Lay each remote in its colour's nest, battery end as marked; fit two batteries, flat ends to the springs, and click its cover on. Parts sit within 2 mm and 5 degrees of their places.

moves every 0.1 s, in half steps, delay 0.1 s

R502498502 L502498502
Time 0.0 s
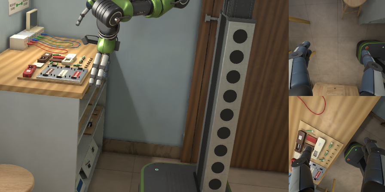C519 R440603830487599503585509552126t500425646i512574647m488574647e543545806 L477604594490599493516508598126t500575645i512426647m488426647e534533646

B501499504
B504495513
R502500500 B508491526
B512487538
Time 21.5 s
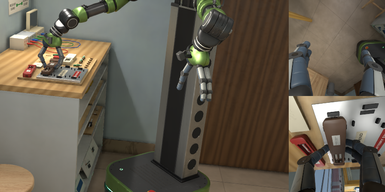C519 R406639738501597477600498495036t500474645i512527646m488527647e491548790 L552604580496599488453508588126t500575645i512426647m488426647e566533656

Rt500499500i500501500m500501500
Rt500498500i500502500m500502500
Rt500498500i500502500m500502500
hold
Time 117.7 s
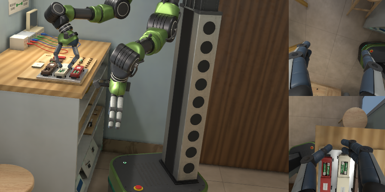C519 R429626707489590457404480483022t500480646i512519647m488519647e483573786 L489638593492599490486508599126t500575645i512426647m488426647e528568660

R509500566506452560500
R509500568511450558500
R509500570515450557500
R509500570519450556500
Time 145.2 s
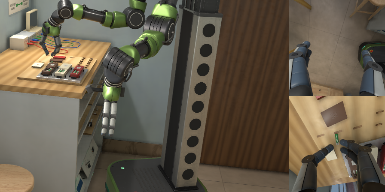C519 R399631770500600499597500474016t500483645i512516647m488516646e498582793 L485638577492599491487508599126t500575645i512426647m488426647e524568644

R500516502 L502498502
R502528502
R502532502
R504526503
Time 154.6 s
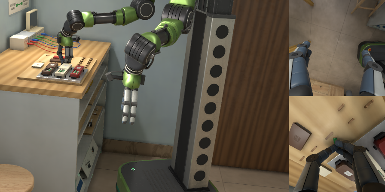C519 R420641765500600500569500427000t500493644i512504645m488504645e509569788 L500626575492599491486508599126t500575645i512426647m488426647e539556643

R550504494500532498500
R547504496498530498500
R547504498498526498500
R547504500500518498500
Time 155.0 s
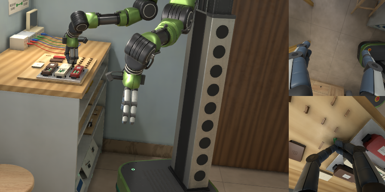C519 R428641764500600500555500417000t500493644i512504645m488504645e513570789 L500626575492599491486508599126t500575645i512426647m488426647e539556643

R549504500500512498500
R549504500500508500500
R549504500
R548504502
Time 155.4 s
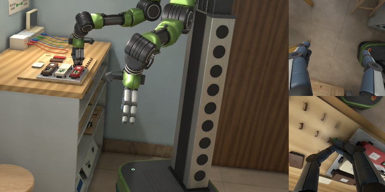C519 R435641763499600500551500414000t500493644i512504645m488504645e518570791 L500626575492599491486508599126t500575645i512426647m488426647e539556643

R544504501
R542504503500494498500
R536504502500484498500
R532504503500472498500
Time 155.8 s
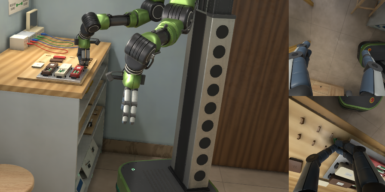C519 R441641763499600500554500416000t500493644i512504645m488504645e523571794 L500626575492599491486508599126t500575645i512426647m488426647e539556643

R528504505498462498500
R524504504498458498500
R521504506500456500500
R517504505500454500500
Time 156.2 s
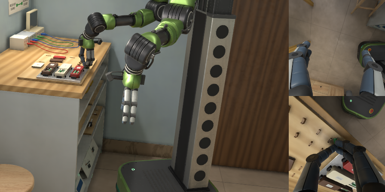C519 R445641763500600500573500431000t500493644i512504645m488504645e529571798 L500626575492599491486508599126t500575645i512426647m488426647e539556642

R515504505500454500500
R513504504500454500500
R512504504500454500500
R511504506498454500500
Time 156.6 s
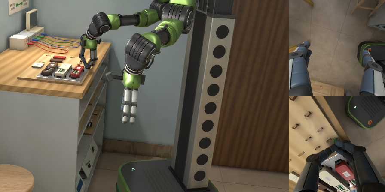C519 R447642763500600500589500454000t500493644i512504645m488504645e534570801 L500626575492599491486508599126t500575645i512426647m488426647e539555642

R509504506498454500500
R509504506500456500500
R507504505500460500500
R507504505500464500500
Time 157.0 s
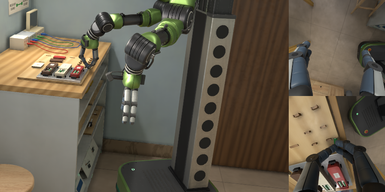C519 R448642764500600500598500481000t500493644i512505646m488504645e538570803 L500626575492599491486508599126t500575645i512426647m488426647e539555642

R505504505500472500500
R506504503500482500500
R504504503500488500500
R504504503498490500500
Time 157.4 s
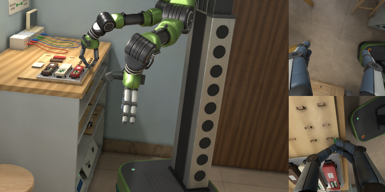C519 R448642764500600500600500492000t500493644i512505646m488504645e540570803 L500626575492599491486508599126t500575645i512426647m488426647e539555642

hold
R503502505
R501498504
R502494502500500502500
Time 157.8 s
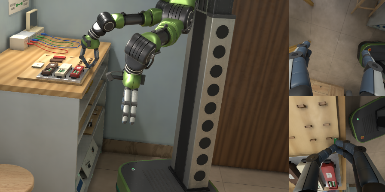C519 R448642764500600499600500495000t500493644i512505646m488504645e541570804 L500626575492599491486508599126t500575645i512426647m488426647e539555642

R504492503501500508500t500499500i500501500m500503500
R504492501501500516500t500492501i500509501m500509501
R508492499502500525500t500487501i500514501m500513501
R509492497501500531500i500513501m500512501
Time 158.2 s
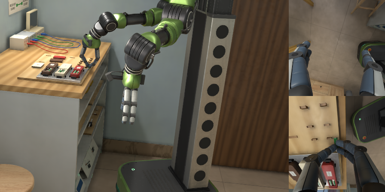C519 R449640764492600500600508494007t500487645i512511646m488511646e544569806 L500626575492599491486508599126t500575645i512426647m488426647e539555642

R509492497501500531500t500493501
R509492495500500524500
R507494497500500514500i500501500
hold
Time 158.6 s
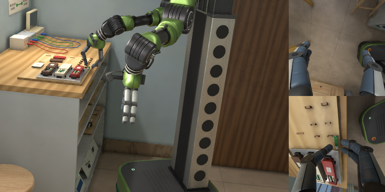C519 R450639763477597501597523494021t500481646i512519647m488519647e547567811 L500626576492599491486508599126t500575645i512426647m488426647e539555642

R502500500500500502500
hold
R502500502
R502502502t500497500i500503500m500503500
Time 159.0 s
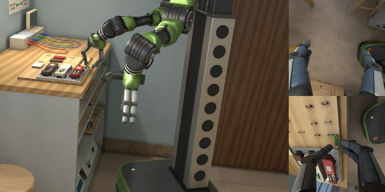C519 R450639763476597501597524494021t500480646i512519647m488519647e547567811 L500626575492599491486508599126t500575645i512426647m488426647e539555642

R502512502
R502524502502498502500
R502526502
R502522502
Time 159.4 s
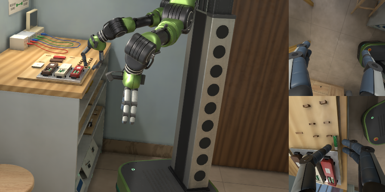C519 R450643763475597501597525495027t500478646i512521647m488521647e547567811 L500626575492599491486508599126t500575645i512426647m488426647e539555642

hold
hold
hold
R500500502t500505500i500496500m500496500
Rt500506500i500495500m500495500
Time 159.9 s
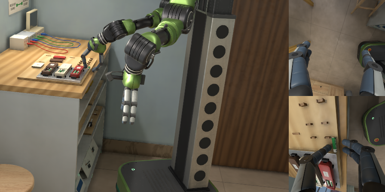C519 R450644763475597501597525496026t500478646i512521647m488521647e546568811 L500626575492599491486508599126t500575645i512426647m488426647e539555642

Ri500495500m500495500
Rt500506500i500495500m500495500
Rt500506500i500495500m500495500
Rt500500499i500495500m500495500
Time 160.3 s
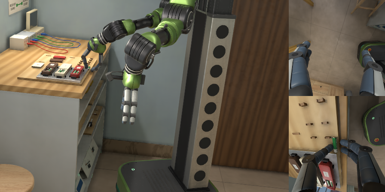C519 R450644763475597501597525496014t500484646i512516647m488516647e546568811 L500626575492599491486508599126t500575645i512426647m488426647e539555642

Rt500498500i500495500m500495500
Ri500495500m500495500
Ri500495500m500495500
Rt500502499i500499499m500498499
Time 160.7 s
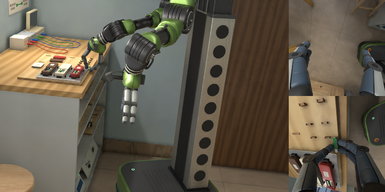C519 R450644763475597501597525495010t500484646i512511647m488511647e546568811 L500626575492599491486508599126t500575645i512426647m488426647e539555642

Rt500506498i500496498m500496498
hold
Rt500505498i500496498m500496498
Rt500505498i500495498m500495498
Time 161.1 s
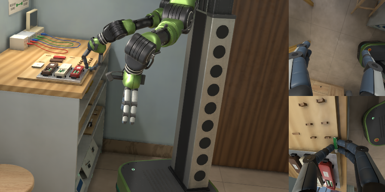C519 R450644763475597501597525496006t500486645i512510646m488510646e546568811 L500626575492599491486508599126t500575645i512426647m488426647e539555642

R502496502t500506498i500494498m500494498
R502486502
R498470500498500500500t500506498
R486448490496500497500t500508497i500494497m500494497
R469432477493500495500i500493497m500493497
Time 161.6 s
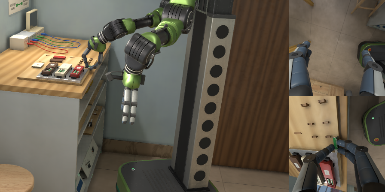C519 R449640762475597501597525495006t500486645i512509646m488509646e547567811 L500626575492599491486508599126t500575645i512426647m488426647e539555642

R444428458487498492500
R424436443484498489500
R412448431482498487500
R405460426480498487500
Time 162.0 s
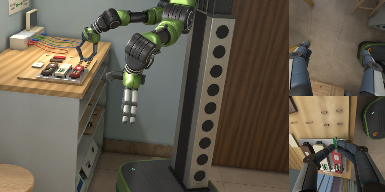C519 R439629754481598493598519494005t500486645i512509646m488509646e537570803 L500626575492599491486508599126t500575645i512426647m488426647e539555642

R403470423480498487500
R403478425478496486500
R403486423478496486500
R403494425478498486500
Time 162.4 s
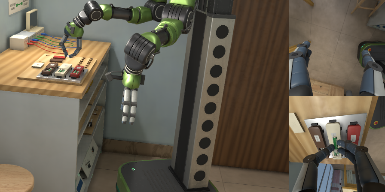C519 R422624740490598481599509494005t500486645i512509646m488509646e518571791 L500626575492599490486508599126t500575645i512426647m488426647e539556643

R406508428480498489500
R417520436482498489500
R444532456
R471538477492500497500
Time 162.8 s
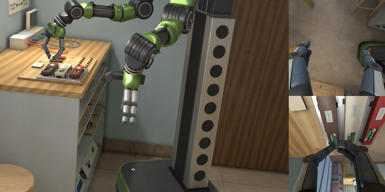C519 R405627726499595469600500495005t500486645i512509646m488509646e501566782 L500626575492599491486508599126t500575645i512426647m488426647e539556643

R491530492
R500514500
hold
hold
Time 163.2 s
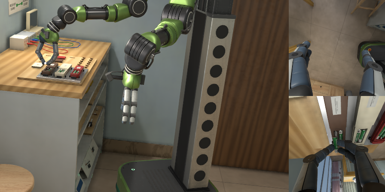C519 R404631724499595468600500495005t500486645i512509646m488509646e499566781 L500626575492599490486508599126t500575645i512426647m488426647e539556643

hold
R504508501
R504516501
R506520501
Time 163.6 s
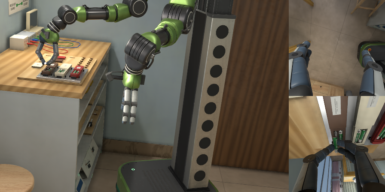C519 R404632724499595468600500495005t500486645i512509646m488509646e499566781 L500626575492599491486508599126t500575645i512426647m488426647e539556643

R504516503
R502510502
Rt500507497i500495498m500495498
Rt500502499i500498499m500498499
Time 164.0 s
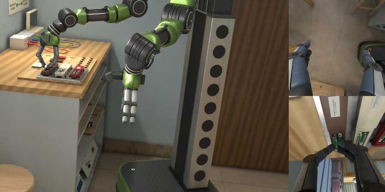C519 R405635724499595468600500495005t500486645i512509646m488509646e498566781 L500626575492599491486508599126t500575645i512426647m488426647e539556643

Rt500499500i500501500m500501500
Rt500498500i500502500m500502500
Rt500497500i500503500m500503500
hold
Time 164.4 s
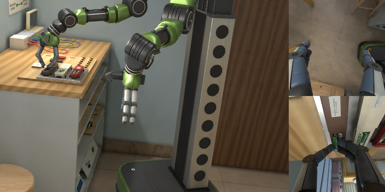C519 R405635724499595468600500495009t500484645i512510646m488510646e498566781 L500626575492599491486508599126t500575645i512426647m488426647e539556643

Rt500499500i500504500m500504500
Ri500504500m500504500
hold
hold
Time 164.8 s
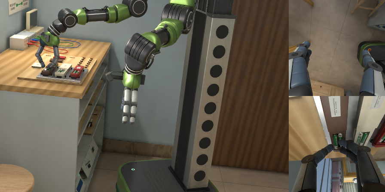C519 R405635724499595468600500495014t500483645i512514646m488514646e498566781 L500626575492599491486508599126t500575645i512426647m488426647e539556643

hold
R495486493499502508500
R486474484499506516500
R478478474500508522500
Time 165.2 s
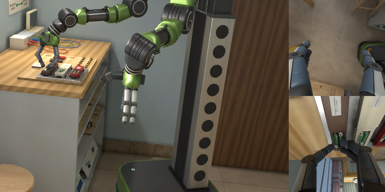C519 R404633723494594468600504494015t500483645i512515646m488516646e499566781 L500626575492599491486508599126t500575645i512426647m488426647e539556643

R476492474502508523500
R484508483501506516500
R492518499
R499524506
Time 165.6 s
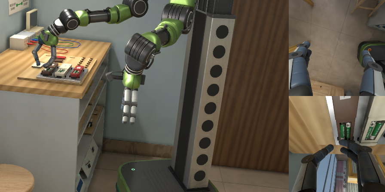C519 R400633719483594469598514490015t500483645i512515646m488516646e499565779 L500626575492599491486508599126t500575645i512426647m488426647e539556643

R503522509t500500501i500501501
R503516507
Ri500504502
hold
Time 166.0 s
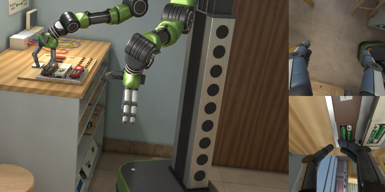C519 R400635720483593469598515490014t500483646i512512645m488516646e499565779 L500626576492599491486508599126t500575645i512426647m488426647e539556643

Ri500506503
Ri500507504
Ri500508504
R505510505i500509504
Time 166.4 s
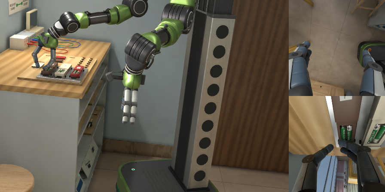C519 R399635720483593469598515490014t500483646i512512645m488516646e498565779 L500626575492599491486508599126t500575645i512426647m488426647e539556643

R505512505i500510504
Ri500511504
Ri500512505
Ri500513505
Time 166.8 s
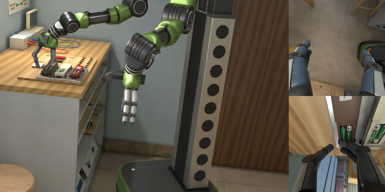C519 R399635720483593469598515490014t500483646i512512645m488516646e498565779 L500626575492599491486508599126t500575645i512426647m488426647e539556643

Ri500514505
Ri500515505
Ri500516505
R505510505i500517505
R505506505i500518505
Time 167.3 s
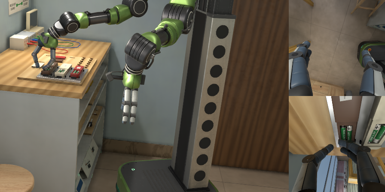C519 R399635720483593469598515490014t500483646i512512645m488516646e498565779 L500626575492599491486508599126t500575645i512426647m488426647e539556643

R505498505
R507490505i500518505
R506480503
R506468503i500511503
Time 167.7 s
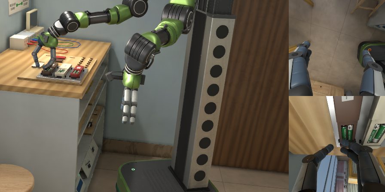C519 R400634720483593469598515490019t500483646i512522649m488516646e499566780 L500626575492599491486508599126t500575645i512426647m488426647e539556643

R504466503i500497499
Ri500488497
R502490502i500487496
hold
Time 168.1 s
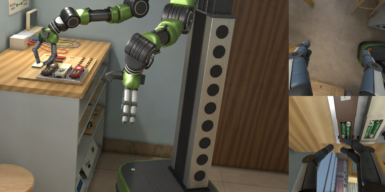C519 R400629720483593469598515490019t500483646i512522649m488516646e500566780 L500626575492599491486508599126t500575645i512426647m488426647e539556643

hold
hold
R517498505i500499500
R537496508
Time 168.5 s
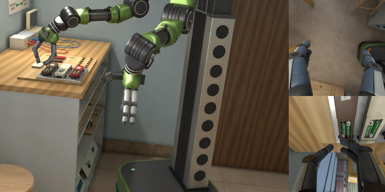C519 R400629720483593469598514490016t500483646i512517647m488516646e501566780 L500626575492599491486508599126t500575645i512426647m488426647e539556643

R561498512
R575496512
R585498516
R587500514
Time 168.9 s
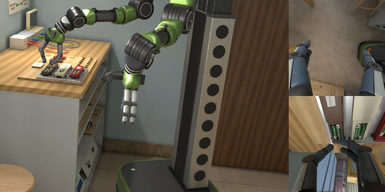C519 R412629722483593469598515490016t500483646i512516647m488516646e511569786 L500626575492599491486508599126t500575645i512426647m488426647e539556643

R587504516
R585506514
R577514515
R565522513
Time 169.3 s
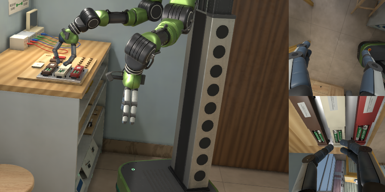C519 R427630724483593469598515490016t500483646i512516647m488516646e522571793 L500626575492599491486508599126t500575645i512426647m488426647e539556643

R541526509
R521526506
R506524501
R502520500
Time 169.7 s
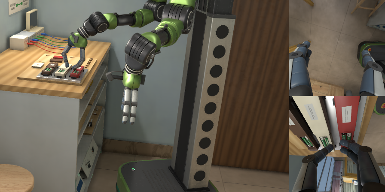C519 R432634725483593469598515490016t500483646i512516647m488516646e525571795 L500626576492599491486508599126t500575645i512426647m488426647e539555642

R500512500
hold
hold
Ri500503502
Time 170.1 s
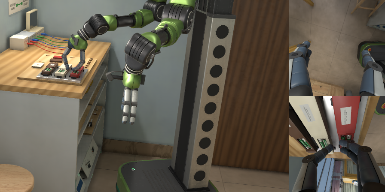C519 R432635725483594469598514490015t500483646i512514645m488516646e525571795 L500626576492599491486508599126t500575645i512426647m488426647e539555642

Ri500504502
R500504502
R500494502i500505502
R502484502i500505503
R502476502
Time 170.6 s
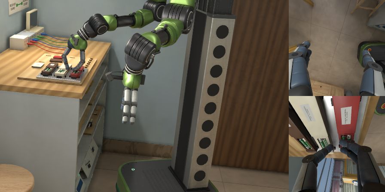C519 R432635725483594469598514490016t500483646i512517647m488516646e525571795 L500626575492599491486508599126t500575645i512426647m488426647e539556642

R502474502i500501501
R502482502i500498499
hold
hold
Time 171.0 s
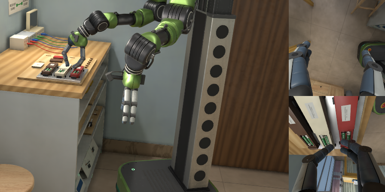C519 R432631725483594469598514490016t500483646i512517647m488516646e526571795 L500626575492599491486508599126t500575645i512426647m488426647e539556643

hold
Rm500501501
Rt500492502i500508502m500509503
Rt500474505i500526505m500526505
Rt500458503i500543502m500545502
Rt500451497i500544498m500548497
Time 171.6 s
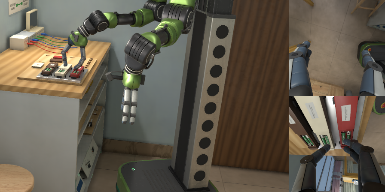C519 R432631725483593469598514490079t500452651i512547652m488548652e526571795 L500626575492599491486508599126t500575645i512426647m488426647e539556643

Ri500533495m500535495
Ri500520496
hold
Ri500504499
